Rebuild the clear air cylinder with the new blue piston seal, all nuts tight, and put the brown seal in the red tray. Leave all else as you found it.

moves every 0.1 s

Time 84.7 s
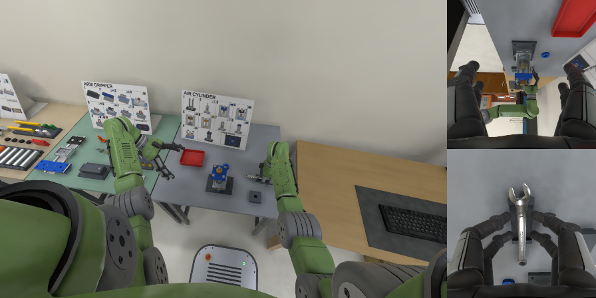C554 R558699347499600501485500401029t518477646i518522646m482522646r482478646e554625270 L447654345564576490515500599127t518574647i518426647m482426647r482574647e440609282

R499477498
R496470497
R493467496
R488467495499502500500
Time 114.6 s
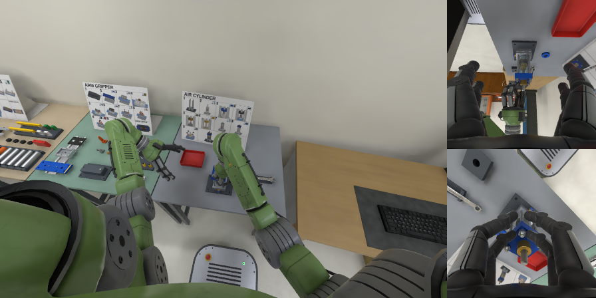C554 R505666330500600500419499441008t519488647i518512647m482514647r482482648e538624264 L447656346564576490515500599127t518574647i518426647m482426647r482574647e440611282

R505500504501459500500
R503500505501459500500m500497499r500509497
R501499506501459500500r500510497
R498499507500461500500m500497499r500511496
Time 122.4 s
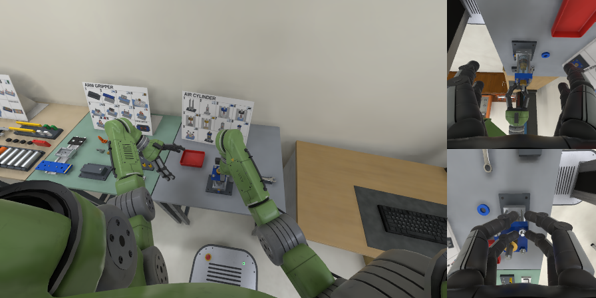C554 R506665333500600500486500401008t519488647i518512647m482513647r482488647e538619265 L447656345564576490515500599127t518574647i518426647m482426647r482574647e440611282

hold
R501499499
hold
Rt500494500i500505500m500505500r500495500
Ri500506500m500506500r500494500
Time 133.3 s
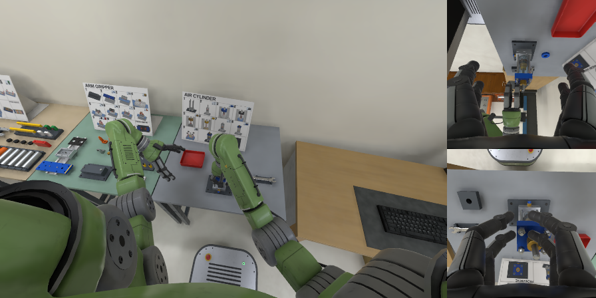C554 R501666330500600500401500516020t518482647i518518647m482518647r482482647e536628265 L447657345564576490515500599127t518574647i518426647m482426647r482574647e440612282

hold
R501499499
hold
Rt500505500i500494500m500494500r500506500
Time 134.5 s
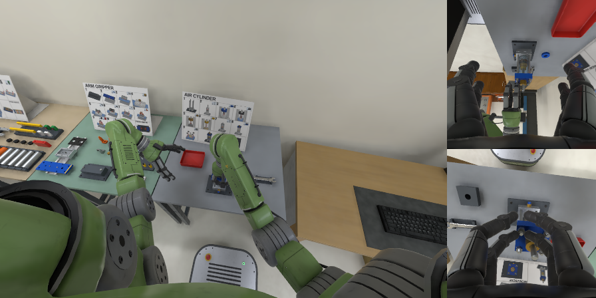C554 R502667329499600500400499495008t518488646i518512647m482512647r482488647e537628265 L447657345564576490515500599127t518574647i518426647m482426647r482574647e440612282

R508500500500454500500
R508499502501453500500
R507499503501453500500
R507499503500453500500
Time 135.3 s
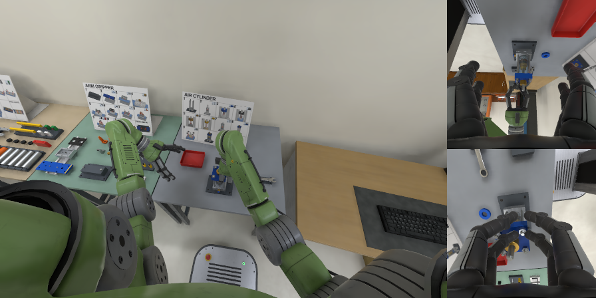C554 R506666333500600500474500403008t518488646i518512647m482513647r482487647e538622265 L447657345564576490515500599127t518574647i518426647m482426647r482574647e440612282

R502499501500481500500
R501500499500495500500
hold
hold
R501499499t500494500i500506500m500506499r500495500
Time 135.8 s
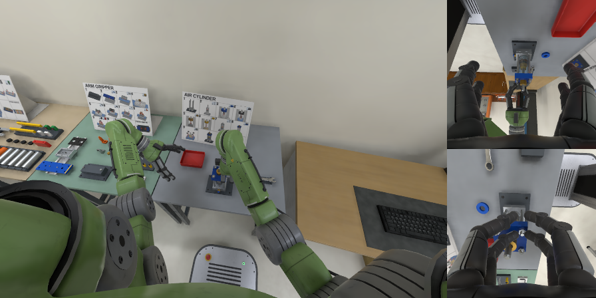C554 R506666334500600500491500400008t518488646i518512647m482512647r482487647e538621265 L447657345564576490515500599127t518574647i518426647m482426647r482574647e440612282

Rm500507499
hold
Rm500502500
R500499497500510500500r500499500
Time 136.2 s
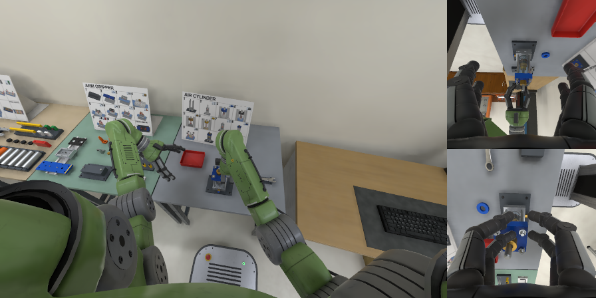C554 R506666334500600500490500400019t518482646i518517647m482519646r482483647e538621265 L447657345564576490515500599127t518574647i518426647m482426647r482574647e440612282

R500499494500528500500
R499499493500541500500
R497500492500546500500
R496500493500547500500
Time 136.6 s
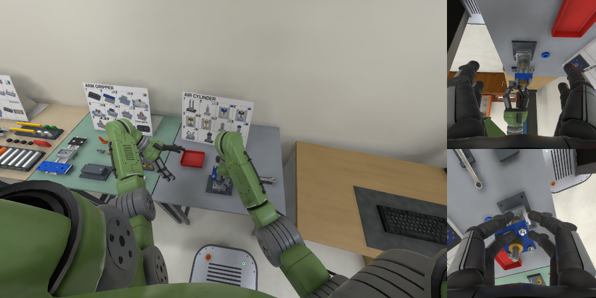C554 R505666331500600500444500417020t518482646i518518647m482518646r482482647e538624264 L447657345564576490515500599127t518574647i518426647m482426647r482574647e440612282

R496500494500547500500
R495499495500546500500
R494499496500546501500
R494500497500547501500
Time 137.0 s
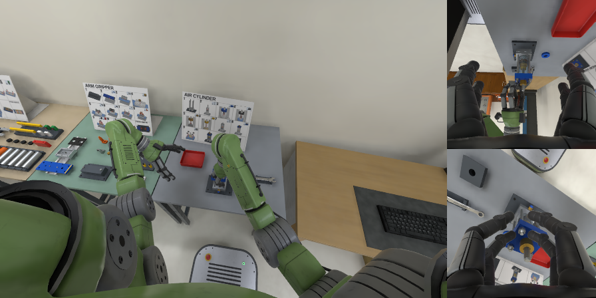C554 R503666330500600500405500470020t518482646i518518647m482518646r482482647e537627264 L447657345564576490515500599127t518574647i518426647m482426647r482574647e440612282

R494499498500547500500
R496499499499536500500
R498499499500518500500
hold
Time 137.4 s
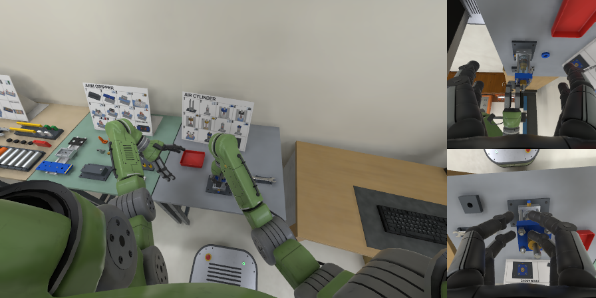C554 R501666330500600500402500520020t518482646i518518647m482518646r482482647e536629265 L447657345564576490515500599127t518574647i518426647m482426647r482574647e440612282

hold
R501499499500500501500m500500501
hold
hold
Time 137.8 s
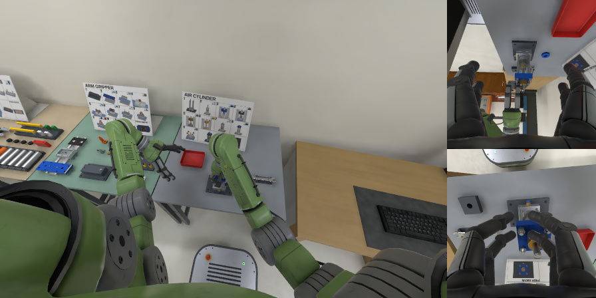C554 R501666330499600500402499520020t518482646i518518647m482518647r482482647e536629265 L447657345564576490515500599127t518574647i518426647m482426647r482574647e440612282

Rt500505500i500495500m500495500r500505500
Rm500494500
Rt500505500i500495500r500505500
Rt500504498i500493497m500492497r500507497
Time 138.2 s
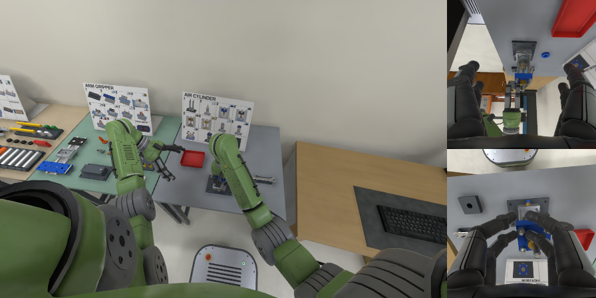C554 R501666330499600500402499520012t518486646i518514647m482514647r482486647e536629265 L447657345564576490515500599127t518574647i518426647m482426647r482574647e440612282

Rt500513494i500481491m500481491r500519491
Rt500500501i500500501m500501500r500500501
Rt500497502i500505503r500497502
R501501498m500507503r500495503
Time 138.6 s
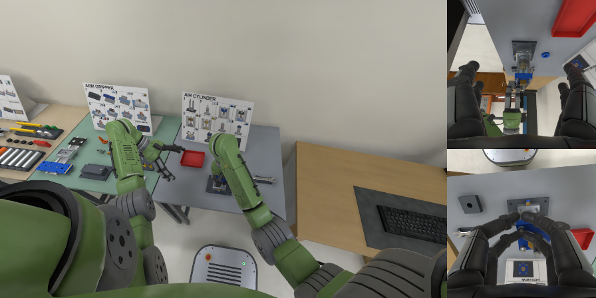C554 R501666330499600500402499520000t518491645i518507645m482508645r482491645e536629265 L447657345564576490515500599127t518574647i518426647m482426647r482574647e440612282

R503501498500490500500m500505502r500496502
R505500499500472500500m500501500r500499500
R507499499500459500500
R508499500500454500500r500501499
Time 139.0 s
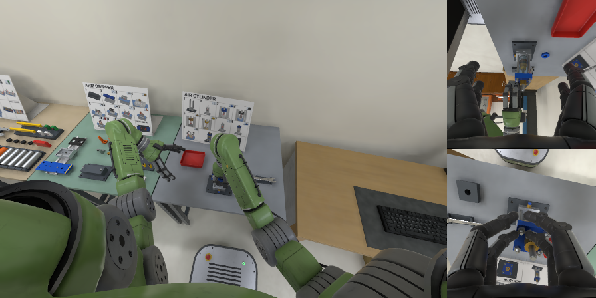C554 R502666329499600500400499495007t518488646i518512647m482513647r482487647e537628264 L447657345564576490515500599127t518574647i518426647m482426647r482574647e440612282

R508499501500454500500m500499500
R507499502501453500500
R506499504501453500500
R505500504501453500500
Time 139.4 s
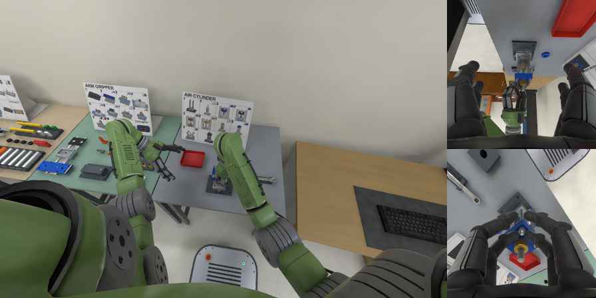C554 R505666331499600500431499428008t518488646i518512647m482512647r482488646e538625264 L447657345564576490515500599127t518574647i518426647m482426647r482574647e440612282

R504499505501454500500
R504499505500454500500
R503499504500463499500
R502499502501481500500
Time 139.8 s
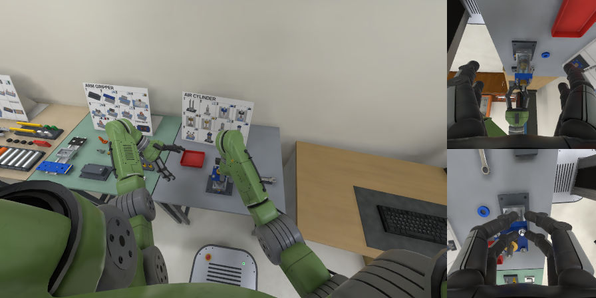C554 R506666333500600499486499401008t518488646i518512647m482512647r482488646e538622265 L447657345564576490515500599127t518574647i518426647m482426647r482574647e440612282

R501499500501495500500
hold
hold
Rt500494500i500506500m500506500r500494500
hold
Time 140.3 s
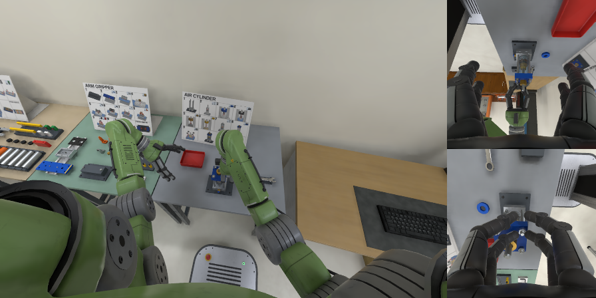C554 R506666334500600500490500400008t518488646i518512647m482513647r482488646e538622265 L447657345564576490515500599127t518574647i518426647m482426647r482574647e440612282

Rm500505500
hold
R500499497500510500500e501495498 Le500501501
R500499494500528500500
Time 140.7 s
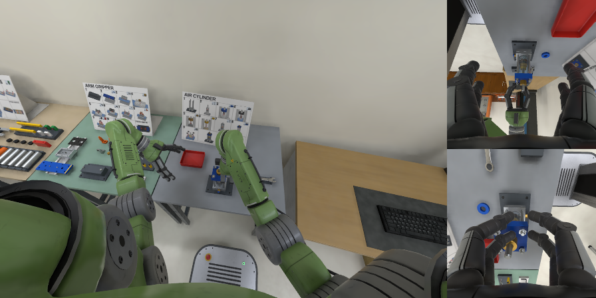C554 R506666333500600500485500401019t518482646i518518647m482518647r482482647e538621265 L447657345564576490515500599127t518574647i518426647m482426647r482574647e440612282

R499500492500541500500
R497500492500546501500
R496499493500547501500
R496499494500547500500
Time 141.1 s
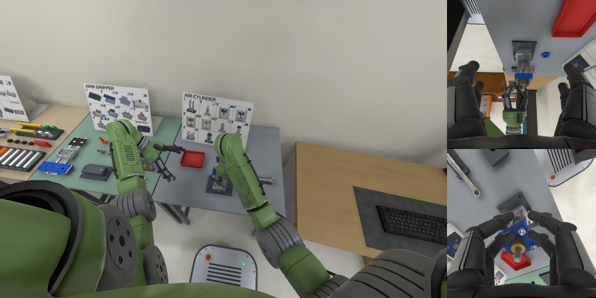C554 R505667331499600500430500428019t518482646i518518647m482518647r482482647e538625264 L447658345564576490515500599127t518574647i518426647m482426647r482574647e440613282

R495499495499546500500
R494499496499546500500
R494500497500546500500
R494500498500547500500
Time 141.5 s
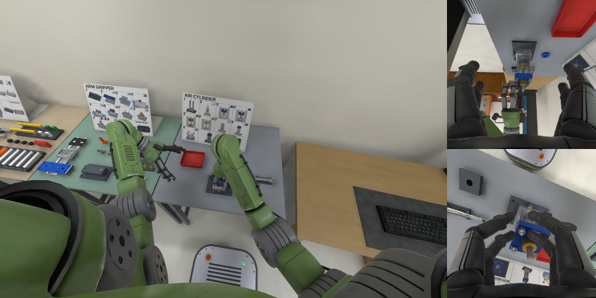C554 R503667329500600500402500478019t518482646i518518647m482518647r482482647e537627264 L447658345564576490515500599127t518574647i518426647m482426647r482574647e440613282

R495499499500537501500
R498499500500519501500
hold
R501499499
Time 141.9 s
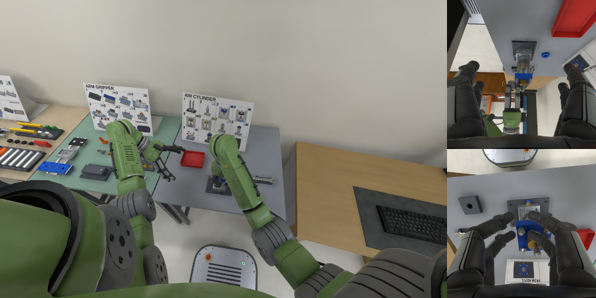C554 R501667330499600500402499520019t518482646i518518647m482518647r482482647e536629265 L447658345564576490515500599127t518574647i518426647m482426647r482574647e440613282

hold
Rt500504500i500495500m500495500r500505500
hold
Rt500504500i500495500m500495500r500505500
Rt500504499i500493498m500493498r500506498
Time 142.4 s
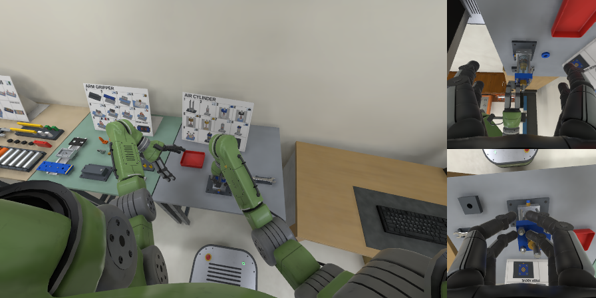C554 R501667330499600500402499520012t518486646i518514647m482515647r482486647e536629265 L447658345564576490515500599127t518574647i518426647m482426647r482574647e440613282

Rt500514494i500479490m500479490r500520491
Rt500503499i500495498m500494498r500505498
Rt500497502i500506502m500504502r500497502
Rm500508503r500494503
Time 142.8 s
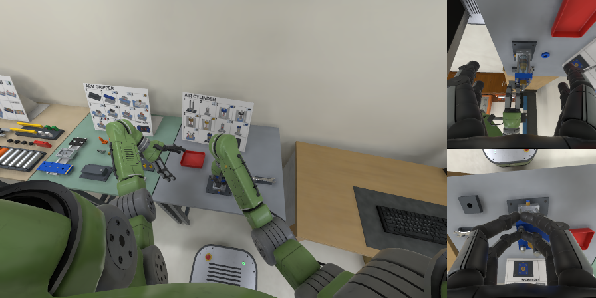C554 R501667330499600500402499520000t518490645i518507644m482507644r482492645e536629265 L447658345564576490515500599127t518574647i518426647m482426647r482574647e440613282

R502502498500490500500m500508503r500494503
R505500498500472500500i500502501
R508499499500459500500m500500501r500499500
R509499500500454500500m500499500r500501499
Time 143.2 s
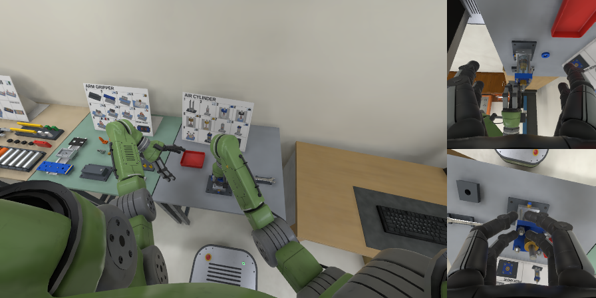C554 R503667329499600500401499487008t518488647i518512646m482514647r482486647e537628264 L447658345564576490515500599127t518574647i518426647m482426647r482574647e440613282

R508500501501453500500
R507500502501453500500
R506499504501453500500
R506499505500454499500m500499500
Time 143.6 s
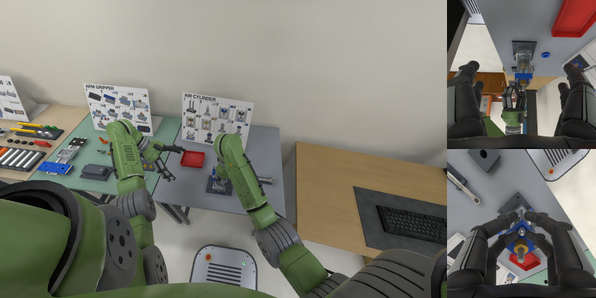C554 R505667331499600500431500428008t518488647i518512647m482513647r482487646e538625264 L447658345564576490515500599127t518574647i518426647m482426647r482574647e440613282

R505499505500454499500
R504499505501453500500
R502499504501463501500
R501499501500482500500
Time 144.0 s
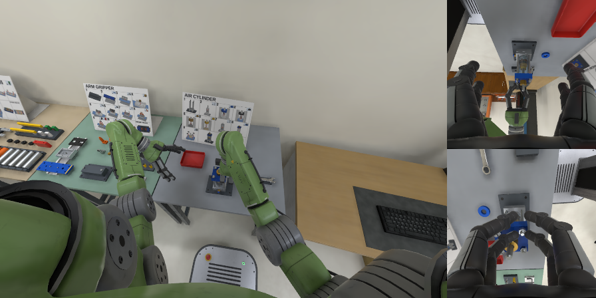C554 R506667333500600500486500401008t518488647i518512647m482513647r482487646e539622265 L447658345564576490515500599127t518574647i518426647m482426647r482574647e440613282

R501499499500495500500
hold
R501500499
Rt500494500i500506500m500505499r500495500
